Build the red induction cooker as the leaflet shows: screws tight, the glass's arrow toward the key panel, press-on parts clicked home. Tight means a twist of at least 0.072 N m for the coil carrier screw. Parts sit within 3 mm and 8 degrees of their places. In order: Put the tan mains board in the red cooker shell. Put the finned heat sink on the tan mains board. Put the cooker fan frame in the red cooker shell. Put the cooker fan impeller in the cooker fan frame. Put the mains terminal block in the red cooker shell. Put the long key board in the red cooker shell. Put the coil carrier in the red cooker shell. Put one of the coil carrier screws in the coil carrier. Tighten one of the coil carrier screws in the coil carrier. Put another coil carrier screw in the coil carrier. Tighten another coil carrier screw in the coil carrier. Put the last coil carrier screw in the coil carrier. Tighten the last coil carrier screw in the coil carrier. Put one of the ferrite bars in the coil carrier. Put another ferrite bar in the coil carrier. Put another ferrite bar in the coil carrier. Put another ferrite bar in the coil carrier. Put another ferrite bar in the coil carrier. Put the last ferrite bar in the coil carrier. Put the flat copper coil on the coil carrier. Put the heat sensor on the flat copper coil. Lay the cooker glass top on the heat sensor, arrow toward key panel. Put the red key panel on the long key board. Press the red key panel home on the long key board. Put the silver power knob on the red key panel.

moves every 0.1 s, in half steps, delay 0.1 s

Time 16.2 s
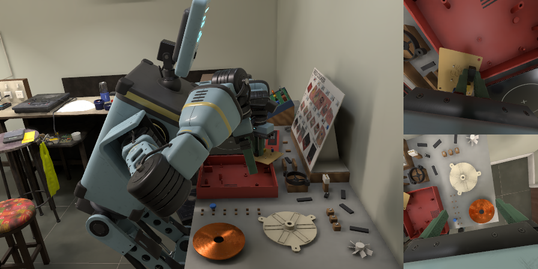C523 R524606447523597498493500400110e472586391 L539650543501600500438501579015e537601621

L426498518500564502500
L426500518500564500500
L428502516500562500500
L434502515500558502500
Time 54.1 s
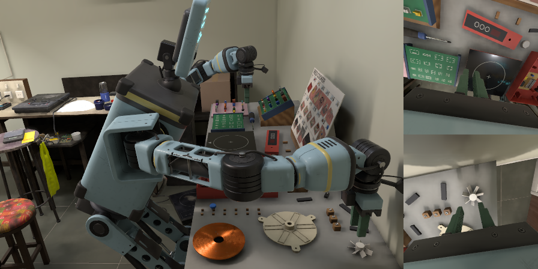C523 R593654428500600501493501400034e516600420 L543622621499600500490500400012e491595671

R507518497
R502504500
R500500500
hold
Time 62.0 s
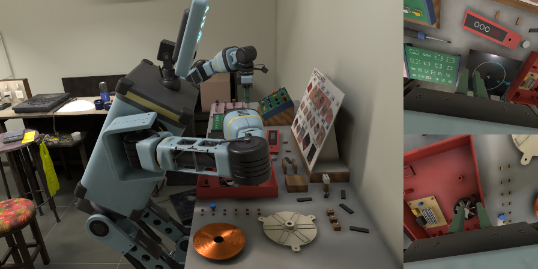C523 R523651501500600502491502400028e517594423 L543623621499600500490500400012e491595672

R573490433504500499500e459506445
R570498431506500499500e460514453
R573488433506500497500e461504457
R569492434504500499500e470502469
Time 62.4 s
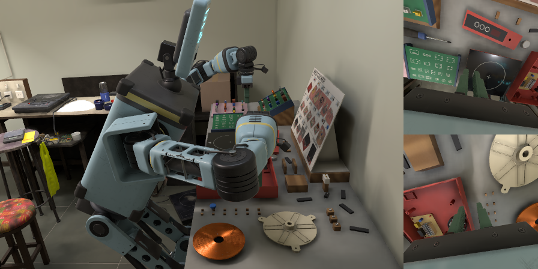C523 R539648486501600507491507401028e508596411 L543622621500600500490500400012e492595671

R562494441504500499500
R545498457
R529498472502500500500
R514498487
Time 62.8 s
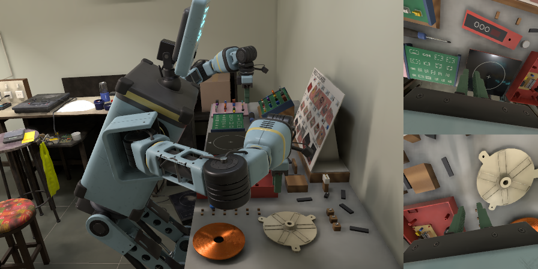C523 R549647476501600509492509401028e505597408 L543623621499600500490500400012e491595672

hold
R500500500
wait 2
B500502500
B500506500
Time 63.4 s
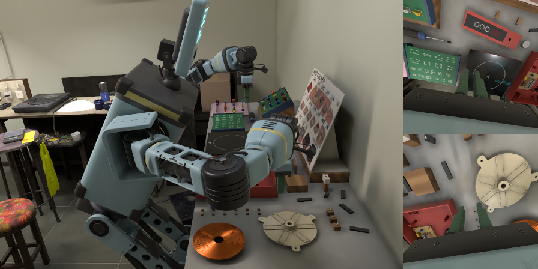C523 R550647476501600509491509401028e505597408 L543622621499600500490500400012e491595672

B501512500
B502517499
B502521499
B503525499
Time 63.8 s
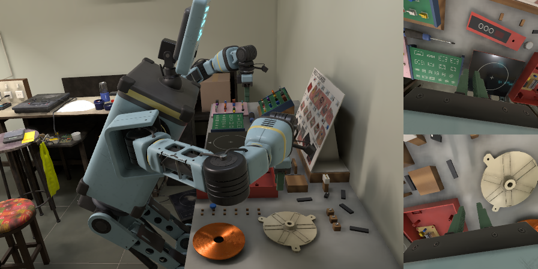C523 R551647482501600509491509401028e505597415 L545622628499600500490500400012e493595678

B503528499
B503532499
B504534499
B504536499
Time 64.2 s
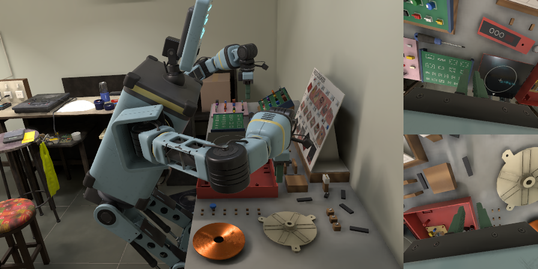C523 R553647495501600509491509401028e507597428 L547622640499600500490500401012e495595691

B504537499
B504538499
B504537499
B504536499
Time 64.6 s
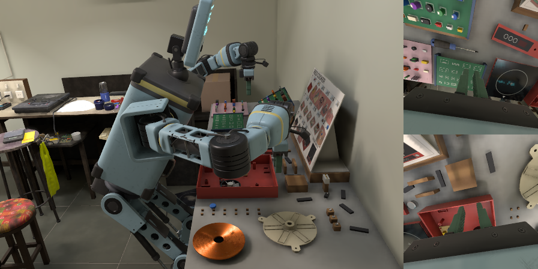C523 R555647511501600509491509401028e510597443 L550623656499600500490500401012e499595707

B504536498
B504534498
B503531499
B503528500
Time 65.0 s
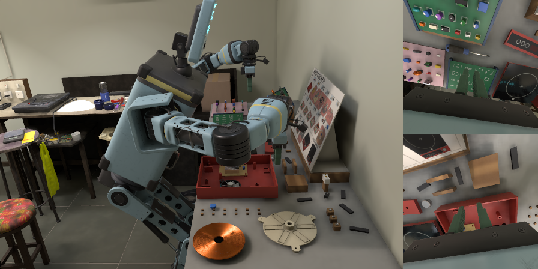C523 R558647525501600509490509401028e512597457 L554623670499600500489500401012e502595721

B502524499
B502520499
B502516499
B502511500
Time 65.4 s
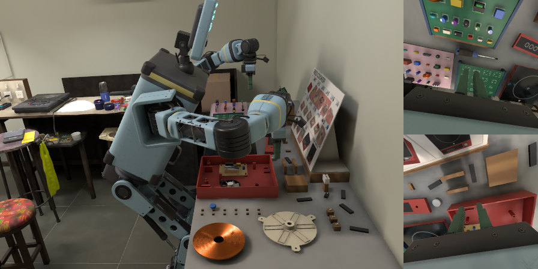C523 R559647534501600509490509401028e514597466 L555623679499600500489500401012e504595730

B501507500
hold
hold
hold
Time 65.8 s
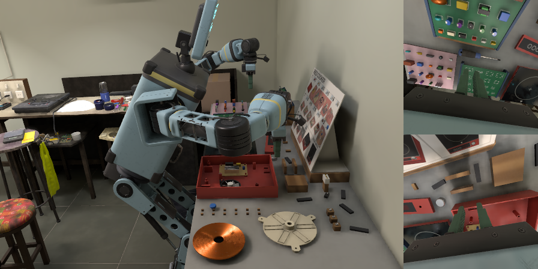C523 R560647535501600509490509401028e514597468 L556622681499600500489500401012e504595732

hold
hold
R500484500500500500516
R500464500
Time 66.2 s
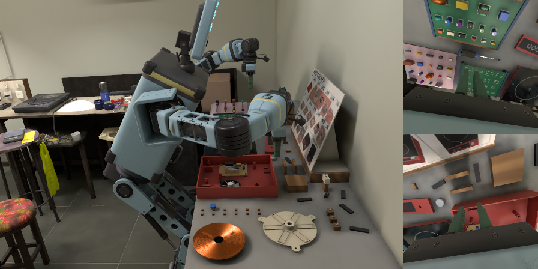C523 R560646535501600509490509401029e514596468 L556623681499600500489500401012e504595732

R500442500
R500426500
R495416497
R486416490e487464494
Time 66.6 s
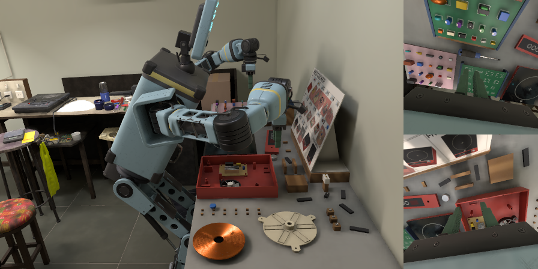C523 R559631535501600509490509401044e514590469 L556622681499600500489500401012e504595732

R462434473502500500500e465474476
R444458454504500501500e443490458
R451480436506500501500e431506450
R480492427508500500500
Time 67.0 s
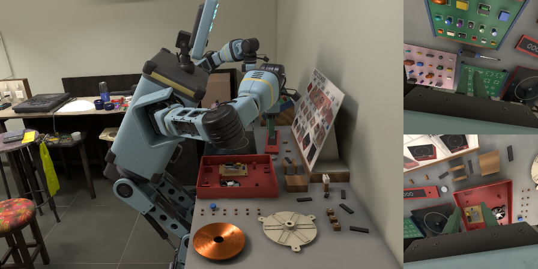C523 R550621526502599512490512401044e503587461 L556622681500600500489500401012e504595732

R528500432506500501500
R568502442504500501500
R591502454
R596502461502500500500
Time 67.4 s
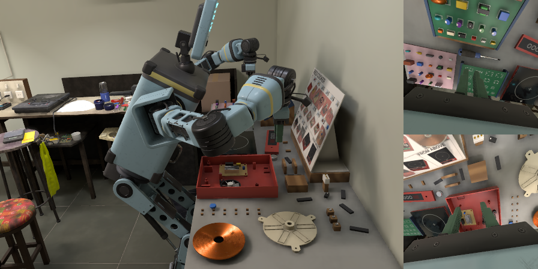C523 R561621513501599516490516402044e502590460 L556622681499600500489500401012e504595732

R597500463e545490532
R599500463502500498500
R599502463
R595508465
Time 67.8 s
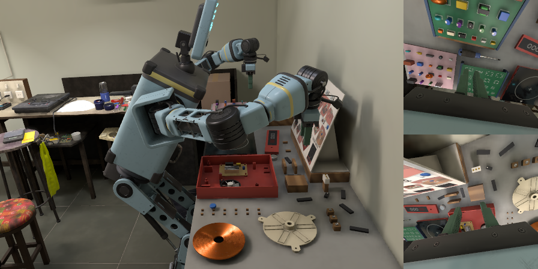C523 R582621505501598518491518402044e513589468 L556622681499600500489500401012e504595732

R576528473500500498500
R555552481
R532566488500500498500
R515568493e504524499
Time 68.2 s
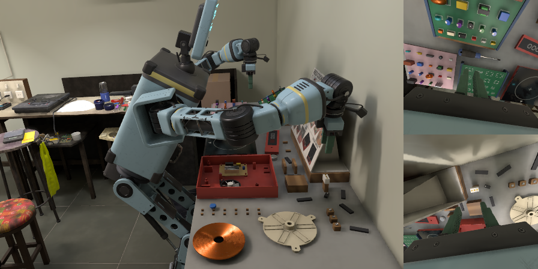C523 R594630500501598519491519402044e520593474 L556622681499600500489500401012e504595732

R506568499e495524493
R502564500
R500554500
R500538500
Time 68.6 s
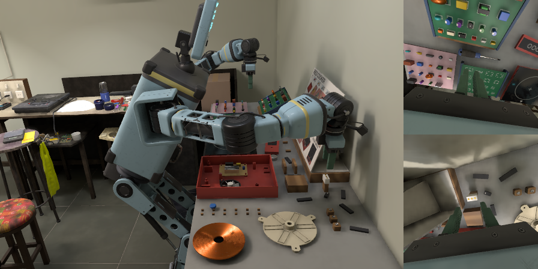C523 R595643500502598519491519402044e519598473 L556623681499600500489500401012e504595732

R500520500
hold
R500500500
hold
R500502500
R501512504
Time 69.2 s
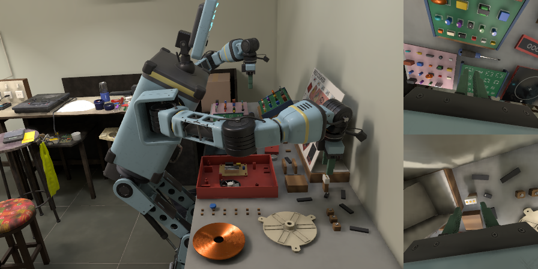C523 R595646500502598519491519402044e519599473 L556622681499600500489500401012e504595732

R502526508500498500500
R502536508
R501538506502498502500
R501534504
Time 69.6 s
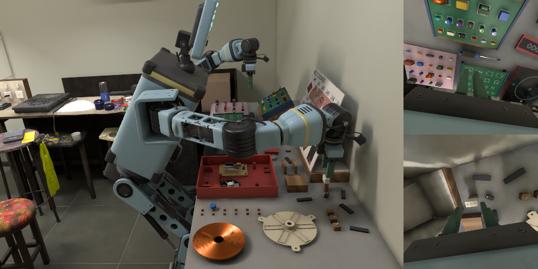C523 R595652501502598519492519402044e520603473 L556622681499600500489500401012e504595732

R500526502
R500514500
hold
hold
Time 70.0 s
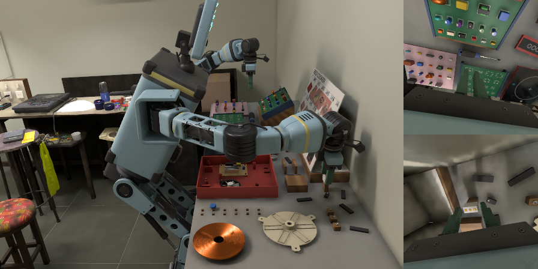C523 R596657502501598520492520402044e520604473 L556622681499600500489500401012e504595732

R500500500500500500460
R500500500500500500460
R500500500500500500463
hold
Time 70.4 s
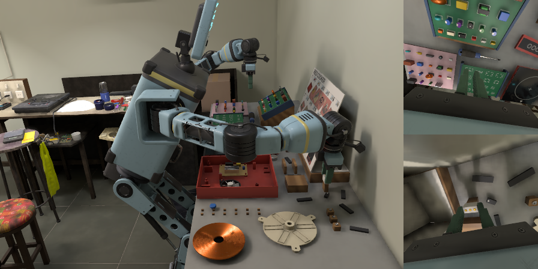C523 R596656501501598519492520402031e520604473 L556622681499600500489500401012e504595732

hold
hold
R500488502
R500468502e500480500
R500440502e502468502
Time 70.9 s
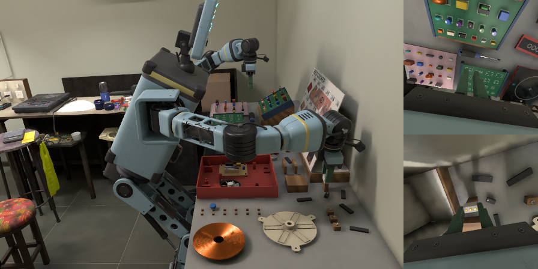C523 R596654502501598520492520402031e520602473 L556623680499600500489500401012e504595732

R500422500e505464505
R500412502e501462506
R496410503e503460507
R491408504e499460504
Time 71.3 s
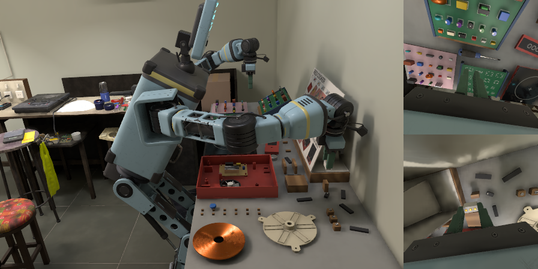C523 R595638502501598520492520402031e520594474 L556623681499600500489500401012e504595732

R481408506e494458501
R460424514
R437440522
R416470528
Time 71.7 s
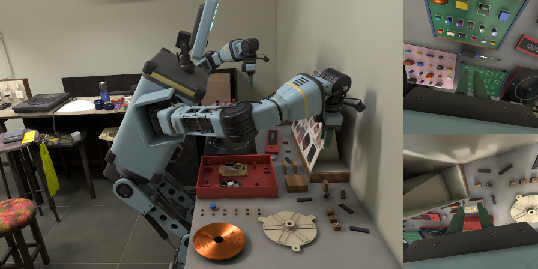C523 R589620504501598519492519402031e516588471 L556623681499600500489500401012e504595732

R405490535
R399500538
R399502538e443500460
R399500538e446498466
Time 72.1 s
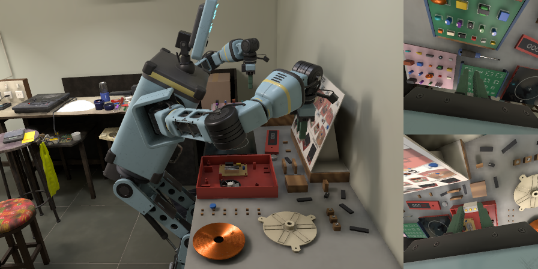C523 R569617511502598519492519402031e504588462 L556622680499600500489500401012e504595732

R400500540
R403500545
R413500556
R452500570
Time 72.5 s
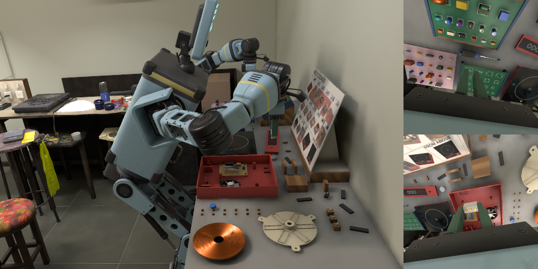C523 R548617520502598519492519402031e497589457 L556622680499600500489500401012e504595732

R495506580
R524528573e555494534
R535552552e544506528
R526566532e527520515
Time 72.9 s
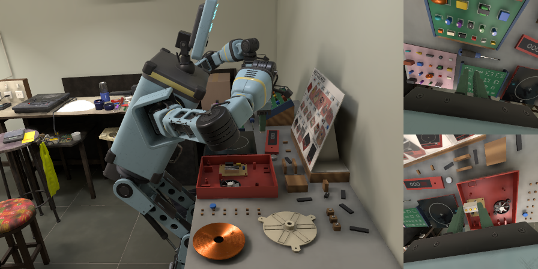C523 R547620536501598519492519402031e507588464 L556622681499600500489500401012e504595732

R515574515e513530504
R507572507e503528495
R503572504
R500568502
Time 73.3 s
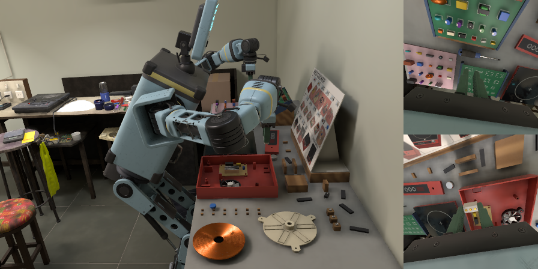C523 R550636539501598519492519402031e509594464 L556622680500600500489500401012e504595732

R500566500
R500554500
R500540500
R500520500
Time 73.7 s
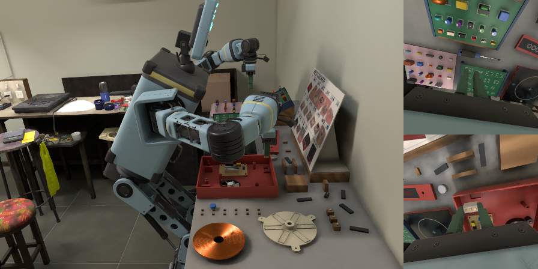C523 R551649539501598519492519402031e509599463 L556622680499600500489500401012e504595732

hold
hold
R498512500
R498526500
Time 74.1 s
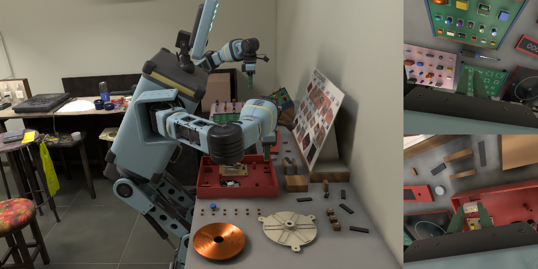C523 R551650539501598519492519402031e508600463 L556622681499600500489500401012e504595732

R498536498
R500536498500500498500
R500534498
R498530500e500506500
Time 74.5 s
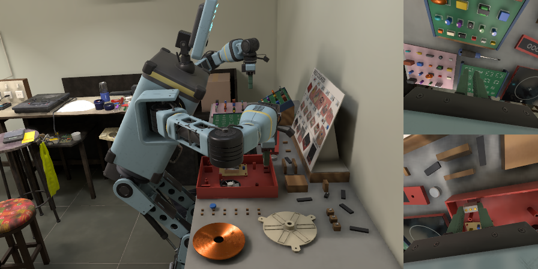C523 R550658539502598519492519402031e508604463 L556622681499600500489500401012e504595732

R498524500
R500518502
hold
R500516500
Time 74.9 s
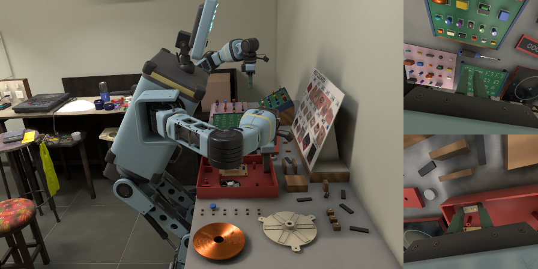C523 R550661539502598518492519402031e508604463 L555622681500600500489500401012e504595732

hold
hold
R500512500
R500508500
R500506500
R500502500
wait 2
R500494500
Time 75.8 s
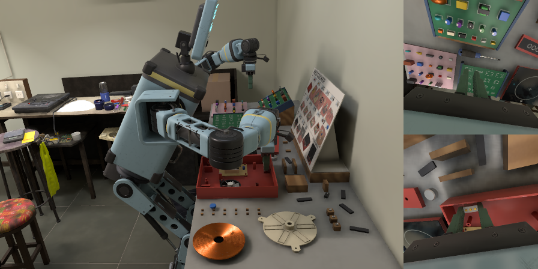C523 R550661539502598519492519402031e508604463 L556622681499600500489500401012e504595732

R500486500
R500486500
hold
hold
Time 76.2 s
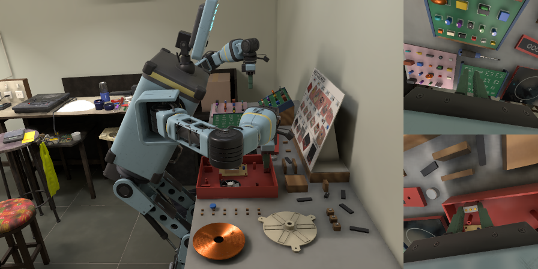C523 R550659539502598519492519402031e508603463 L556622681499600500489500401012e504595732

hold
R502508500500498500500
R502518500
R500520500
R500516500
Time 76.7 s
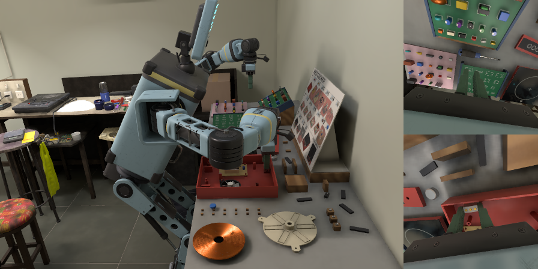C523 R551661539502598519493519402031e508604463 L556622681499600500489500401012e504595732

R498512500
hold
hold
R498504500
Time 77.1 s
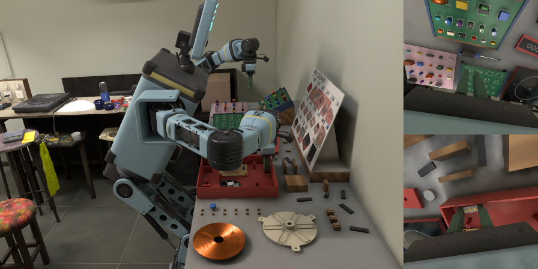C523 R551662539502598520493520402031e508605463 L556622680499600500489500401012e504595732

R498502500498498502515
R498500500498498502508
R500500500498500500500
hold
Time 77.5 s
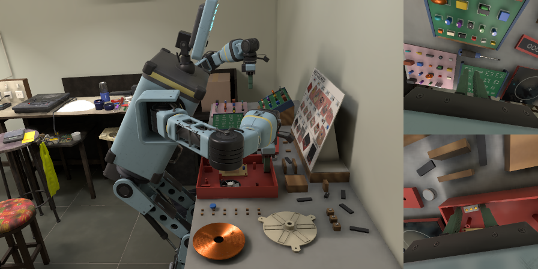C523 R550662539501598519494519402039e508605463 L556622681499600500489500401012e504595732

R500498500
R500492500
R500484500
R500482500
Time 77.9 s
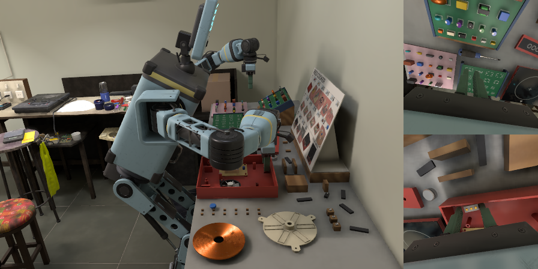C523 R551661539501598518493518402039e509604463 L556622681499600500489500401012e504595732

R500484500
R500490500
hold
hold
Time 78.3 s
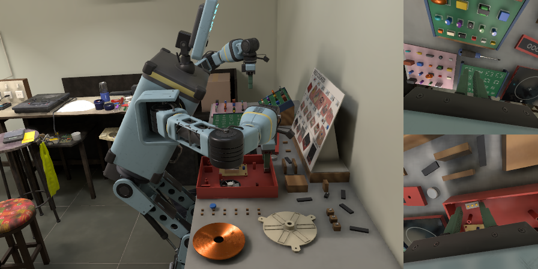C523 R550658539501598518493518402039e508603463 L556622681499600500489500401012e504595732

hold
R500500500500500500461
hold
hold
hold
